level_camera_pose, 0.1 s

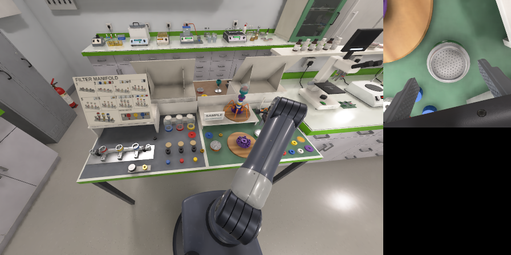R 494 680 572, 0 100 0, 10 0 100, 86. Base. Head -6 49. Camera 751, 0 75 66, 100 0 0
R623670393500600500510500600086 B500500500 E500500

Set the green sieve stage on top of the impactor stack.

R623672393
